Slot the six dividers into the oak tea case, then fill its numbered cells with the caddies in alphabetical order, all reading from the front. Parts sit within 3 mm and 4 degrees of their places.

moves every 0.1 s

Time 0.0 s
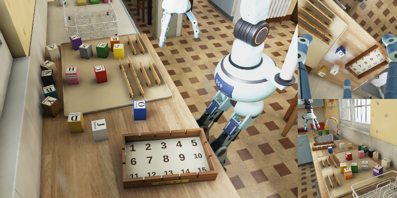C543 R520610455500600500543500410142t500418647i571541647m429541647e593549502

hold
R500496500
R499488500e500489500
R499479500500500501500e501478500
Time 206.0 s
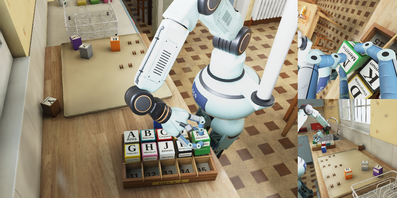C543 R539663379577563499437576484032t500490638i530505644m470505644e533565429

R496502501t500499500
R494501502i460495479
R496501502
R500502501
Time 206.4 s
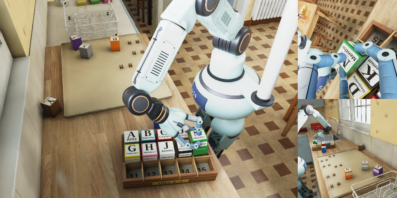C543 R537663380577563499437576484032t500489638i530505644m470505644e532566429

R503504499502500502500m540495480
R504505498503500503500
R503503498502500503500t500504498i465492482m535491482
hold
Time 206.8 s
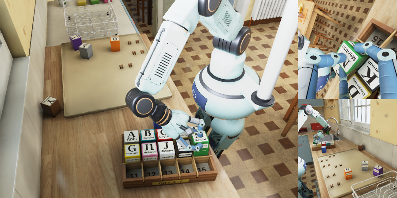C543 R538665379575566501435575486032t500489638i530505644m470505644e533566428

hold
Rm536492482
R500500500m536493482
R502503498503500502500i464492482
R504506495506500504500
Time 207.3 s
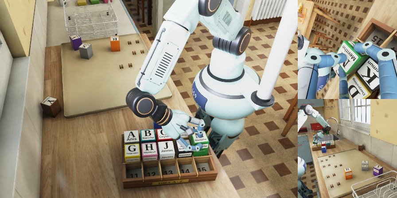C543 R538665379575566501434574487032t500490638i530505644m470505644e534566428

R505507495506499505500t500502499
R504507496504500504500
R501505499502500502500
R499503501
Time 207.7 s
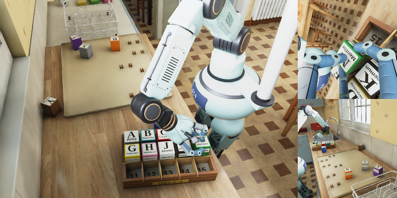C543 R540668377571570507430571492031t500490638i530505644m470505644e536567425

hold
Rm537493482
hold
Ri464493482
R501500500i473490487m528491487
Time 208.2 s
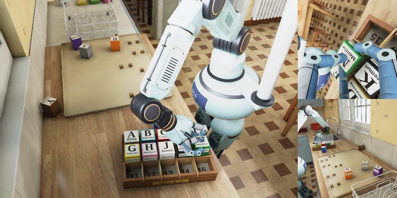C543 R540669378571570507430571492031t500490638i530505644m470505644e535567425

R505498500t500501499i490498497m510498497
R509496500t500499500i501501500m499501500
R509495500t500497500i502503500m498502500
R506495500t500495501i503503500m496503500
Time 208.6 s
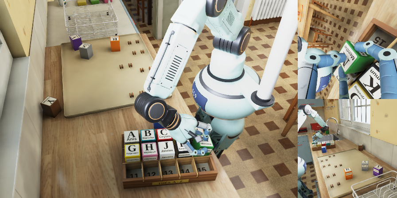C543 R543667378571571507430571492037t500488638i533506644m467506644e537566426

R504494501t500480506i509510501m491510501
R503493501t500477507i507514502m493514502
R499490504t500480506i501511502m499511502
R493487509500500501500t500487503i499507501m501507501
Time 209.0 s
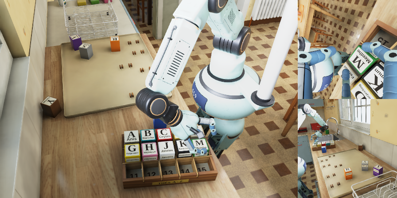C543 R543663379570571507430571492065t500464645i538519646m462519646e538563427

R481486522500501505500t500490501i501504500m500504500
R471488535499501509500t500493501i502503500
R466492544499501513500
R463496549499501516500m499501500
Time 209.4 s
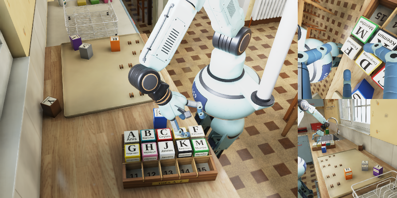C543 R530659394559580504420559493073t500456647i539522646m461522646e540555438

R462500551499501518500t500499500
R462504551500501518500
R466510544500501514500
R471515535500501510500
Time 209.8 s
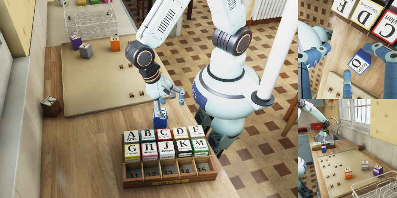C543 R515662414541591502409541494074t500455647i539522646m461522646e542548451

R481517522
R492516510
R498511503
R500504501501500501500
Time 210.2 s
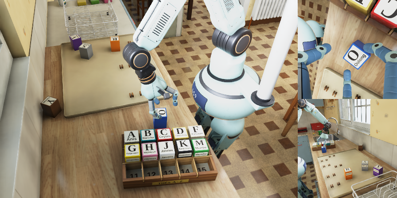C543 R511668419538592502408538494074t500455647i539522646m461522646e539549452

hold
hold
R500508501
R500516501t500504500i496498500m503498500
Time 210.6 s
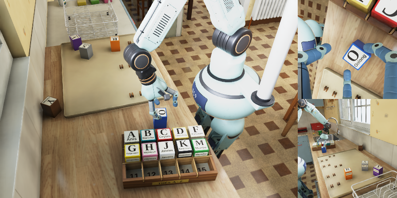C543 R511669419537593502408538494074t500455647i539522646m461522646e539550452

R500516500t500508499i490495499m510495499
R500511500t500503500i497499500m503499500
R500505500t500510498i488493497m512493497
Rt500498501i502501501m498501501
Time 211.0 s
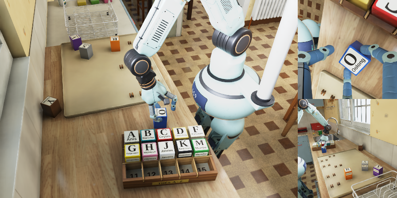C543 R511674419538593503408538494057t500464646i532518646m468517645e536552450

Ri503502501m497502501
Rt500495501i504504501m496504501
Rt500507500i495498500m505498500
R501500500t500512500i490494500m510494500
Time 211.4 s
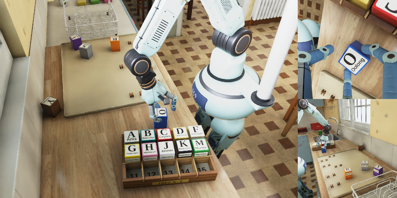C543 R511674419538593502408538494059t500464647i533519647m467519647e536552450

Rt500512500i490494500m510494500
R500500500t500501499i496498499m504498499
R498499500t500507496i484493494m515493494
R496499500t500517492i471486486m528486486
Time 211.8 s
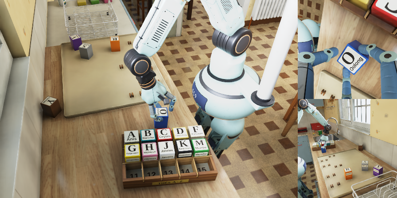C543 R511674419538593502408538494047t500474644i531514646m469514646e536552450

R496498500t500525488i463481479m537482479
R498492499t500517491i464485480m536485480
R499482496t500513493
R496468491m535487482
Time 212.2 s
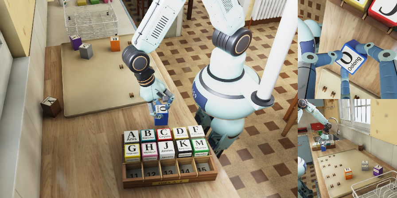C543 R510668418537593502407538494039t500481642i530509645m470509645e537551451

R492458485500498500500m535488482
R490457475499489500500
R488462467498478501500i464489481
R486471465497470501500
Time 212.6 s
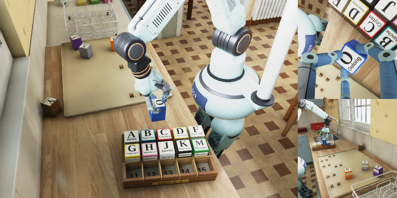C543 R505651407535593509411536473039t500481642i530509645m470509645e542549450

R486479465497466501500
R485487464497464501500
R484490462496463500500
R483493462496464499500
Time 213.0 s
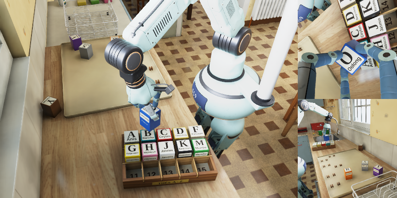C543 R499645393528594519433533434039t500481642i530509645m470509645e539555439

R483494462496465499500i465489482
R482496462497465499500
R481498461497465499500
R481502459497465499500
